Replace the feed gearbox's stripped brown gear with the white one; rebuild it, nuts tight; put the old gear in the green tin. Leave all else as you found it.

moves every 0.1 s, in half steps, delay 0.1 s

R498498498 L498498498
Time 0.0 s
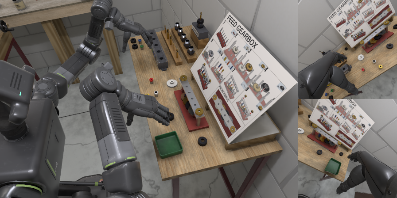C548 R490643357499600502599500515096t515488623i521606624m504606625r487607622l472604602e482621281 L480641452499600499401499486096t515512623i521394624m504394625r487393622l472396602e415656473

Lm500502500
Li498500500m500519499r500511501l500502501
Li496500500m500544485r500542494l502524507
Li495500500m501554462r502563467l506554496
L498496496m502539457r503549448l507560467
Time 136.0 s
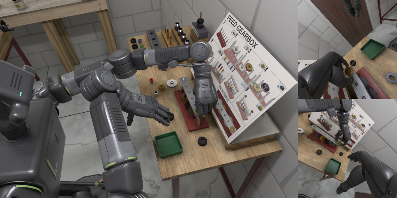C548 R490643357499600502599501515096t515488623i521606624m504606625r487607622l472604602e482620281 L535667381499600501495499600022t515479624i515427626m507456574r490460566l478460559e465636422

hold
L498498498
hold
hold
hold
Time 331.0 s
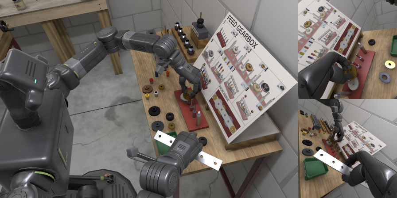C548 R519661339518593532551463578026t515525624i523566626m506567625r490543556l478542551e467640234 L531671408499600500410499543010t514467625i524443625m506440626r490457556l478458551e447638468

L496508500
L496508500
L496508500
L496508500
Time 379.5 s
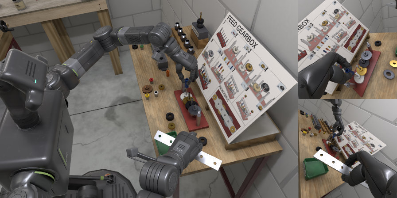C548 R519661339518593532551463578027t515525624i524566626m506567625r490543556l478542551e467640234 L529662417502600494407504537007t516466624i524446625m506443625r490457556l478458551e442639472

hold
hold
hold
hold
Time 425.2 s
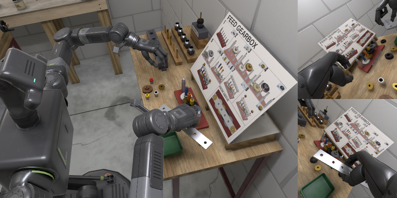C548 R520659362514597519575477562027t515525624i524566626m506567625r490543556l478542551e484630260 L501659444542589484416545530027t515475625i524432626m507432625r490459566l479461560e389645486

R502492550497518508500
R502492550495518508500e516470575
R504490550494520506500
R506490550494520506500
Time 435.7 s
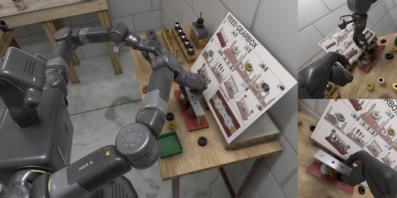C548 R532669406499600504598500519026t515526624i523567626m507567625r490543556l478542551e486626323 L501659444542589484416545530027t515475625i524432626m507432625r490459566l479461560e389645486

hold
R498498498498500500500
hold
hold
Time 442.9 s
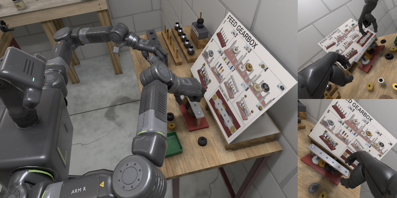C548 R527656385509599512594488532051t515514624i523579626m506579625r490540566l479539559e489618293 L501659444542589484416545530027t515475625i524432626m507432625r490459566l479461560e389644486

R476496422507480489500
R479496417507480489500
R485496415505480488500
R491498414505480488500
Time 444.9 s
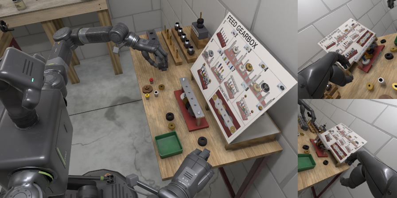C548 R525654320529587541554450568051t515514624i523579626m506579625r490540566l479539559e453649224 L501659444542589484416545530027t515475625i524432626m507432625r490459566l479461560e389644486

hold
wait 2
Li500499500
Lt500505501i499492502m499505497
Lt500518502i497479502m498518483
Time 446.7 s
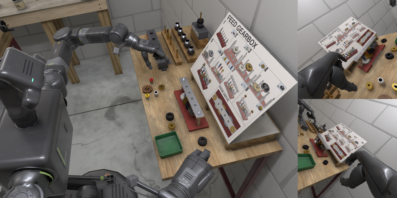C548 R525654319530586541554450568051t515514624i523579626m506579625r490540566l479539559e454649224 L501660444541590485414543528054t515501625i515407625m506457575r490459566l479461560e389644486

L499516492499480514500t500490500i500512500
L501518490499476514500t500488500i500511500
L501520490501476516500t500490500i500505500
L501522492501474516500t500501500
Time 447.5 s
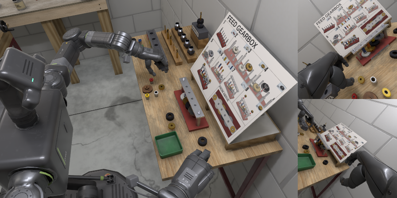C548 R525654319530586541554450568051t515514624i523579626m506579625r490540566l479539559e453649224 L503669441523597495403523496025t515482624i515428625m506457573r490460565l479461559e401646486

L499522492501474516500t500499500i500499500m500500501r500499500l499500500
L502522494501474516500m500500501l500500501
L502524496501474518500r500500501l500500501
L502524496499476518500
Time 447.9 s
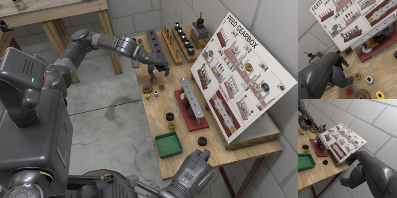C548 R525654319530586541554450568051t515514624i523579626m506579625r490540566l479539559e453649224 L503675441512599498403511477023t515479624i515427625m506457574r490459566l478461559e411648485

L502524496499476516500
L502522498501484510500
L500520498500492506500
L498516500
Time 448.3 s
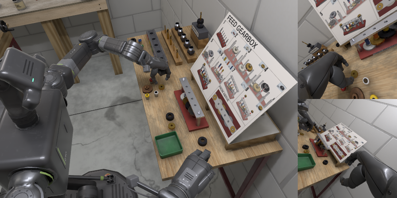C548 R525654319529587541554450568051t515514624i523579626m506579625r490540566l479539559e453649224 L504680440501600498407501462024t515480624i515426625m506456574r490460566l478461560e419649483

L498512500
L498508500
L498504498
hold
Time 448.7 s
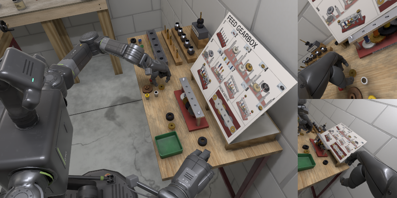C548 R525654319529586541554450568051t515514624i523579626m506579625r490540566l479539559e453649224 L504684440500600499408499460024t515480624i515426625m506456574r490460566l478461560e420650483

hold
L498498500
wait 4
L498498502
hold
hold
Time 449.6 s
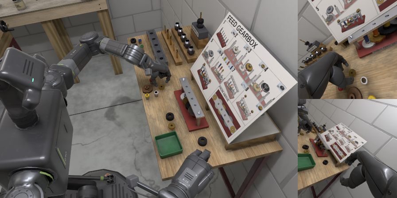C548 R525654319529586541554450568051t515514624i523579626m506579625r490540566l479539559e453649224 L504684440500600499408499460024t515480624i515426625m506456574r490460566l478461560e419650483

hold
L498506500
L498514498
L496520498
L496524500
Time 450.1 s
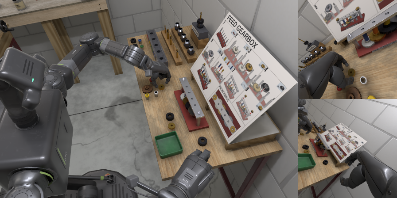C548 R525654319529586541554450568051t515514624i523579626m506579625r490540566l479539559e453649224 L504686440500600499408499460024t515480624i515426625m506456574r490460566l478461560e419651483

L496522500
L498516500
L498508500
hold
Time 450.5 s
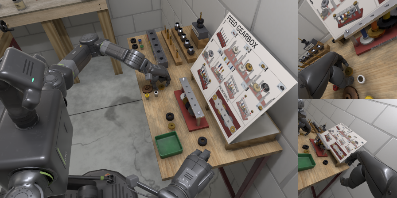C548 R525654319529586541554450568051t515514624i523579626m506579625r490540566l479539559e453649224 L503691440499600499408499460024t515480624i515426625m506456574r490460566l478461560e418652483

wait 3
L498498498t500494500i500504500
hold
Lt500494500i500504500
Lt500495500i500504500
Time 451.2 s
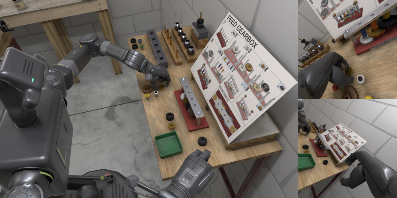C548 R525654319529586541554450568051t515514624i523579626m506579625r490540566l479539559e453649224 L503691440500600499408499460019t515476625i516428625m506457574r490460566l478461560e418652483

Lt500495500i500504500
Lt500495500i499504500
Lt500499500i499500500
Lt500494498i500506499m500500499r500500499l501500499
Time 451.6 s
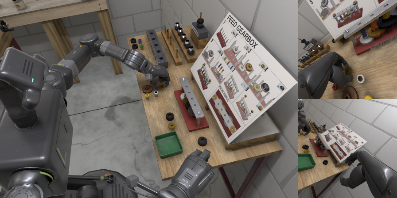C548 R525654319529586541554450568051t515514624i523579626m506579625r490540566l479539559e453649224 L503691440499600499408499461014t515473625i515431626m506457574r490460566l478461560e418652483

Lt501488496i502511497m500500497r500500497l501500497
L498500498t501485496i502514496
Lt501487496i502514496m500500497r500500497l501500497
Lt501487496i502514496m500500497r500500497
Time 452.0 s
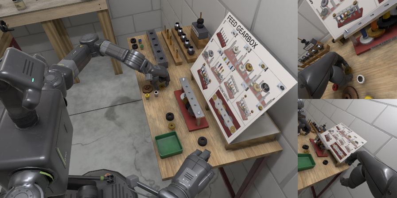C548 R525654319529586541554450568051t515514624i523579626m506579625r490540566l479539559e453649224 L503691440500600499408499460012t515471624i515432625m506456572r490460564l479461558e418652483

L498498500m500500497r500500497l500500498
L498496500m500500497r500500497l500500498
L498492500
L498486500m500500497r500499497l500499498
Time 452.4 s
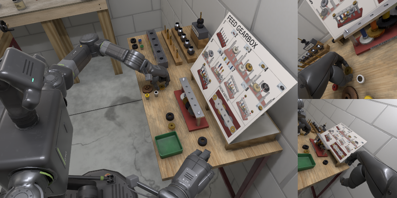C548 R525654319529586541554450568051t515514624i523579626m506579625r490540566l479539559e453649224 L503691440500600499408499460011t515471624i516433625m506456568r490460560l479461555e418652483

L498482500e502488502
L500484500m500500497l500499498
L500486500
L500484498m500499498r499499499l500499499
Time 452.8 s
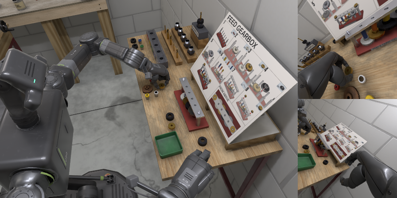C548 R525654319529587541554450568051t515514624i523579626m506579625r490540566l479539559e454650224 L503689440500600499408499460011t515471624i516433625m506456565r490459557l479460552e419651483

L498482500
L498476500500492500500
L500472500500484500500r500499499
L500466498500476500500
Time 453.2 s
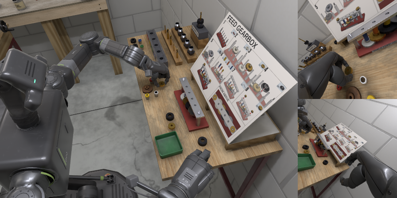C548 R525654319530586541554450568051t515514624i523579626m506579625r490540566l479539559e454650224 L503685440500600499409499459012t515471624i516433625m506455563r490458557l478459551e420650483

L500462500500472500500
L500456500500468500500
L502454498502468500500
L500454498502466500500
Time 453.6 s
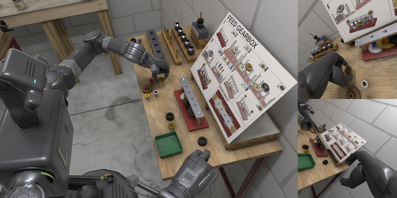C548 R525654319529586541554450568051t515514624i523579626m506579625r490540566l479539559e454650224 L504677441500600498419499441012t515471624i516433625m506455563r490458556l478459551e426648481

L500454498500466500500e537470481
L500456500500466500500e531460482
L502456500500466500500e532456477
L512460495500466500500e536454473
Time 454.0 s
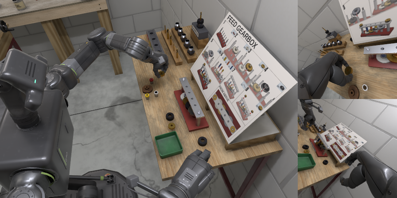C548 R525654319529586541554450568051t515514624i523579626m506579625r490540566l479539559e454650224 L505668441501600499436499423012t515471624i516433625m506455563r490458556l478459551e434642477

L521466490500466502500e537442467
L529474486500466502500e537438463
L531484482500466500500e539440457
L535492481500466500500e541450455
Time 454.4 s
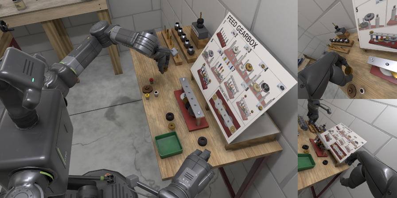C548 R525654319530586541554450568051t515514624i523579626m506579625r490540566l479539559e453649224 L509661440500600498458499409012t515471624i516433625m506455563r490458556l478459551e441630471

L537488481500466498500e538452449
L537492481500466500500e538458445
L535488481500466500500e539462441
L537492481500466500500e539472439
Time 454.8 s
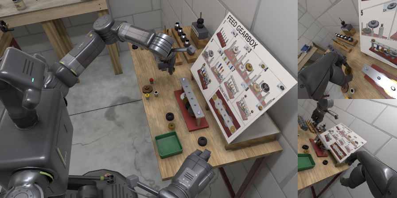C548 R525653319530586541554450568051t515514624i523579626m506579625r490540566l479539559e453649224 L517659436501600498482499402012t515471624i516433625m506455563r490458556l478459551e450620460

L537488481502466498500e535472437
L533496483502470498500e533480439
L531494485500474498500e530486443
L521508490500484498500e521498462
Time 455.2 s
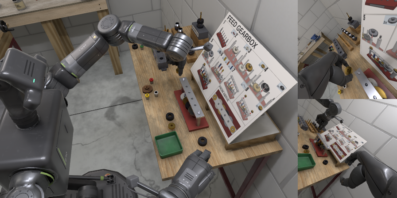C548 R525654319529586541554450568051t515514624i523579626m506579625r490540566l479539559e453649224 L524659433501600499505499400012t515471624i516433625m506455563r490458556l478459551e458614447

L512518495e514502479
L504518500500500500500e505498490
L498512502e502498496
L496508502e500496498
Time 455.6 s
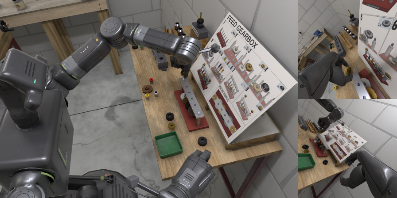C548 R525654319529586541554450568051t515514624i523579626m506579625r490540566l479539559e454650224 L529661432501600500514499401012t515471624i516433625m506455563r490458556l478459551e461614442

L496504502e498492496
hold
hold
hold
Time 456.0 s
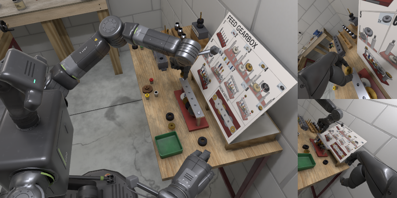C548 R525654319529587541554450568051t515514624i523579626m506579625r490540566l479539559e454650224 L528663432501600500514499401012t515471624i516433625m506455563r490458556l478459551e461613442

Lt500487497i502514496r500499500
hold
hold
hold
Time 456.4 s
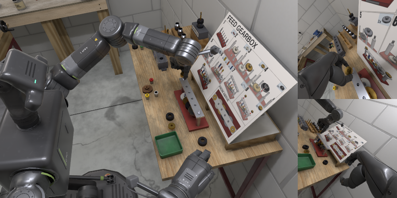C548 R525654319529586541554450568051t515514624i523579626m506579625r490540566l479539559e454650224 L528663432501600499514499401012t515471624i516433625m506455563r490457556l478459551e460613442

hold
hold
L498500502
L498502500e500494494
L498504500e499488492
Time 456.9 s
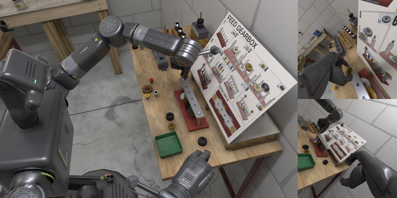C548 R525654319529586541554450568051t515514624i523579626m506579625r490540566l479539559e454650224 L529663432501600499514499401012t515471624i516433625m506455563r490457556l478459551e461613442

L496502500e500490494
Le500496496
L498504502
L500500502
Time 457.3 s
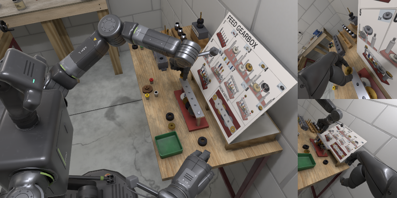C548 R525654319529587541554450568051t515514624i523579626m506579625r490540566l479539559e453650224 L528664432501600500514499401012t515471624i516433625m506455563r490457556l478459551e460611441

hold
L496502502
L496502502
L498502502t502486496i501514496
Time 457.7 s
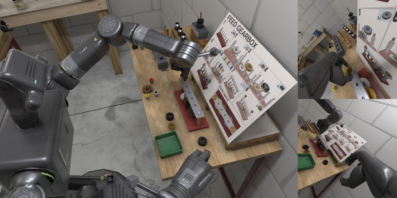C548 R525654319530586541554450568051t515514624i523579626m506579625r490540566l479539559e454650224 L528665432501600499514499401012t515471624i516433625m506455563r490457556l478459551e460611441

L500502502
hold
L498500502
L496500500
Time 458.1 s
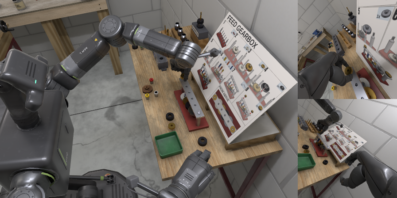C548 R525654319529586541554450568051t515514624i523579626m506579625r490540566l479539559e454650224 L529666432501600499514499401012t515471624i515433625m506455563r490457556l478459551e460612441

L496502500
hold
L498500502
L498500502
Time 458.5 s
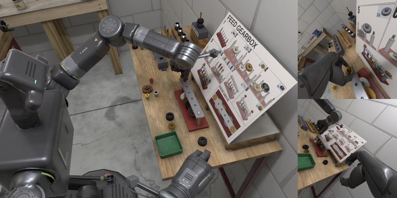C548 R525654319529586541554450568051t515514624i523579626m506579625r490540566l479539559e454650224 L528666432501600499514499401012t515471624i515433625m506455563r490457556l478459551e460612441

L498502502
hold
L498500502
L498502500
L498504500
L498498502
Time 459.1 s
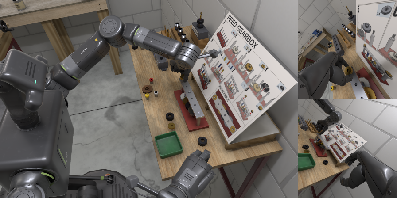C548 R525654319529586541554450568051t515514624i523579626m506579625r490540566l479539559e454650224 L528667432501600499514499401012t515471624i515433625m506455563r490457556l478459551e461612441

hold
hold
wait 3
L498498500500504500500t500487496
L498498500500510500500
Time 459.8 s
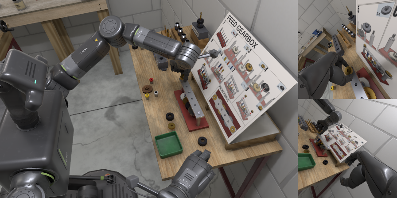C548 R525654319529586541554450568051t515514624i523579626m506579625r490540566l479539559e454650224 L528667432501600500514499401012t515471624i515433625m506455563r490457556l478459551e461612441

L498498500500518500500
L498498500498526500500
L496498502498536500500
L496498502500544500500
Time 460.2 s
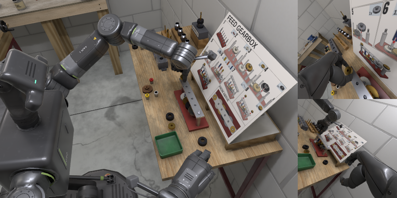C548 R525654319529586541554450568051t515514624i523579626m506579625r490540566l479539559e454650224 L529667431501600499498499400012t515471624i515433625m506455563r490457556l478459551e459612444

L496498502500554500500
L496498502500562500500e463494545
L496498500500568498500e460498549
L498498500500570498500e460506551
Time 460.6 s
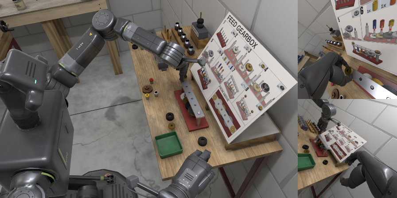C548 R525654319529586541554450568051t515514624i523579626m506579625r490540566l479539559e454650224 L529667431500600499458499409012t515471624i515433625m506455563r490457556l478459551e452611452

L498498502498572500500e458514554
L496498502498570500500e458518552
L496498502500570500500e460524547
L496498502500570500500e461526543
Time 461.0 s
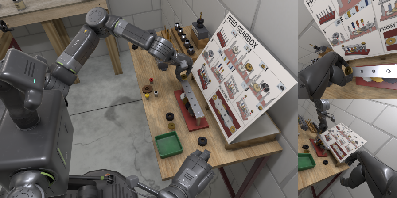C548 R525654319529586541554450568051t515514624i523579626m506579625r490540566l479539559e454650224 L529667430500600499422499438012t515471624i515433625m506455563r490457556l478459551e443613463

L496498502500570500500e465530541
L496498500498570500500e471530534
L496498500498572500500e476530528
L496498502498570500500t499487497e486530521
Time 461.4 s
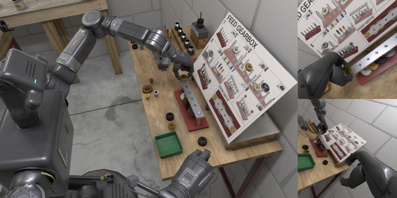C548 R525654319529586541554450568051t515514624i523579626m506579625r490540566l479539559e454650224 L528667429499600500400499492012t515471624i515433625m506455563r490457556l478459551e436619471

L498498500498570500500
L498500500498570500500
L498500502500570500500
L498500502500570500500
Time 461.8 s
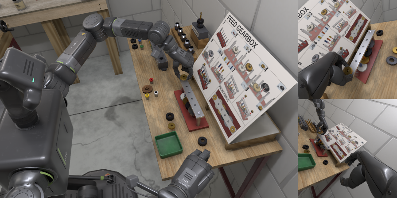C548 R525654319529586541554450568051t515514624i523579626m506579625r490540566l479539559e453649224 L527667428499600500410499543012t514471624i515433625m506455563r490457556l478459551e434625474

L498500502500570500500
L498500502500566500500
L498500500500558500500e536510477
L498500500500550500500e536504475
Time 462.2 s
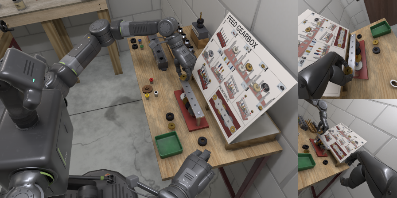C548 R525654319529586541554450568051t515514624i523579626m506579625r490540566l479539559e453649224 L526667429499600500440499580012t514471624i515433625m506455563r490457556l478459551e440631472

L498500500500542500500e530504478
L498500500500532500500
L500500498500520500500
L498500500500514500500
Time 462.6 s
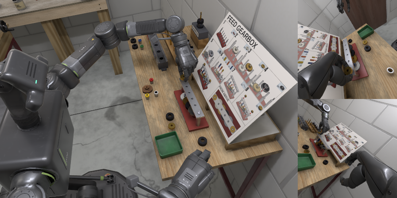C548 R525654319529586541554450568051t515514624i523579626m506579625r490540566l479539559e454650224 L525667429499600500465499594012t514471624i515433625m506455563r490457556l478459551e446632468

L498500500
hold
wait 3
Lt500493498i501507498
L500500500502498500500t499500500i500501500
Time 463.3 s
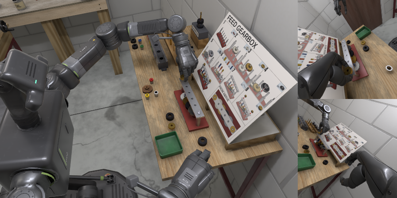C548 R525654319529586541554450568051t515514624i523579626m506579625r490540566l479539559e454650224 L525667429499600500469499595012t514471624i515433625m506455563r490457556l478459551e447632467

L500500500502496500500t500501500i500499500
L498500500500494500500t500501500i500498500
L498500500500492500500t500501500i500498500
L498498500500486498500t500502500i500497500
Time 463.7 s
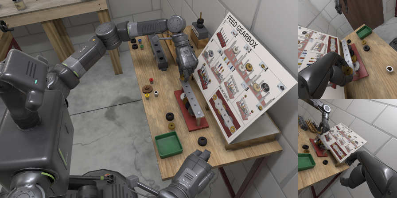C548 R525654319529586541554450568051t515514624i523579626m506579625r490540566l479539559e454650224 L525667429499600501467499594015t514474625i515432625m506455563r490457556l478459551e447632467

L496496500500470498500t500506500i500495500m500501504r500502503l500501501
L496496500500454500500t501505500i500497501m500501507r500503504l500502505
L496496500500434500500m500501507r500503504e458482527
L498498502500420500500m500500506r500501505e454474526
